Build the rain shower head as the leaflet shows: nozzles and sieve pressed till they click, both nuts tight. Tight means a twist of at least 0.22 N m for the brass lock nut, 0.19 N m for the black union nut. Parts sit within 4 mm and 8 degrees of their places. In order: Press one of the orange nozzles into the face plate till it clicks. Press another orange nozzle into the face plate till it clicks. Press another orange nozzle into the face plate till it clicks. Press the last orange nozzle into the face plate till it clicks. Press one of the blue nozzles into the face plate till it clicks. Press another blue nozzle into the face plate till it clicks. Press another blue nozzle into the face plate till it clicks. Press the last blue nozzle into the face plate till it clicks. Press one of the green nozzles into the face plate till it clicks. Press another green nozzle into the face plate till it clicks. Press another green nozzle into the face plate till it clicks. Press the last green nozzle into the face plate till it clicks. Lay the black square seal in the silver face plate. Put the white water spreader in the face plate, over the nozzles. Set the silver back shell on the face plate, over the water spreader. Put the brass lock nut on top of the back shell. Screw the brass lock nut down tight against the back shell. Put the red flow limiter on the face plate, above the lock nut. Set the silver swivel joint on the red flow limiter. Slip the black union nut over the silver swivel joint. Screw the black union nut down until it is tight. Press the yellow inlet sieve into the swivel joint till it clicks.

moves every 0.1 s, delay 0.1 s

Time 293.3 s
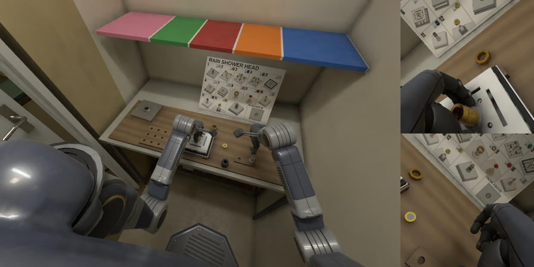C553 R551641344501600500514500599032t516514608i516579609m506544574r490540566l479539560e573628255 L494660367499600498472498404027t516475624i524433625m507433625r490457556l478458551e458637277

L500501499
L500501499
L500501499
L500502499
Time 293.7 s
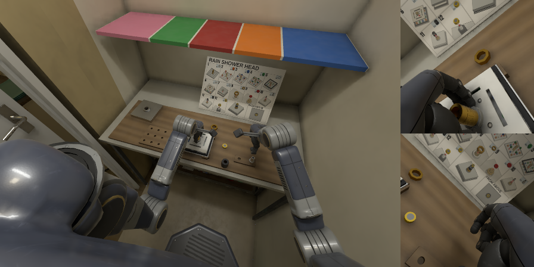C553 R551641344501600500514500599032t516514608i516579609m506544574r490540566l479539560e573628255 L494661367499600498473498404027t516475624i524433625m507433625r490457556l478458551e458637277

L499502499
L499502499
hold
L499502498
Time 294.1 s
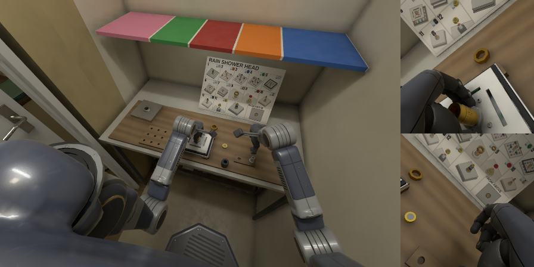C553 R551641344501600500514500599032t516514608i516579609m506544574r490540566l479539560e573628255 L494662367499600498472498404027t516475624i524433625m507433625r490457556l478458551e458637276

L499503498
L500499499
hold
hold
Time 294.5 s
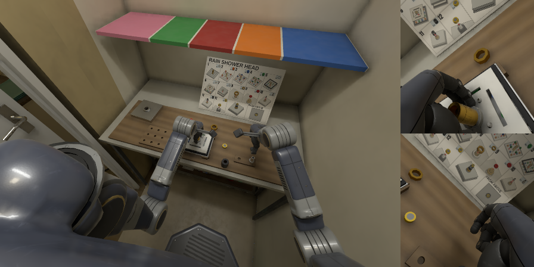C553 R552638341501600500514500599032t516514608i516579609m506544574r490540566l479539560e573624252 L494659364499600498472498404027t516475624i524433625m507433625r490457556l478458551e458634273

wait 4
L499500499t500492498i499503499m500504499
Lt500498500i500501500m500501500
Lt500501500i500499500m500499500
Lt500502500i500498500m500498500
Lt500503500i500496500m500496500
Lt500504500i500495500m500495500
Lt500509500i500488500m500487500r500501502l500501501
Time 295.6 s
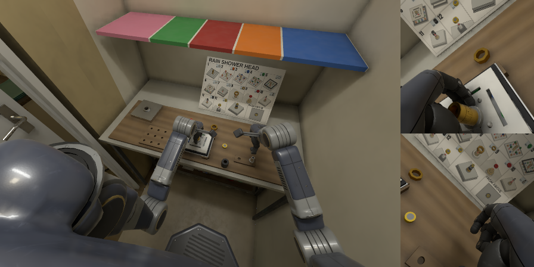C553 R552637341501600500514500599032t516514608i516579609m506544574r490540566l479539560e573624252 L494659363499600498472498404031t516477624i524431625m507431625r490457556l478458551e458633273

Li500487500m500487500r500502506l501502505
L500500499t499506500i500488500m500488500r500502504l500502504
Li500492500r500502506l501502506
Li500496500m499496500r500501505
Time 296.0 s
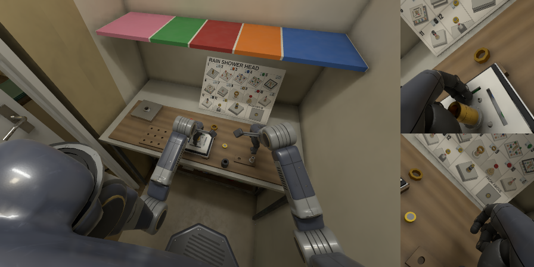C553 R552637341501600500514500599032t516514608i516579609m506544574r490540566l479539560e573624252 L494659363499600498472498404053t515486624i524418625m507418625r490459560l478460554e458634273

Li500502500m499498500l501501504
L500499499i500505500m499500500
L500497499i500505500m500501500r500500501l500500501
L500495500m500502501r500500501
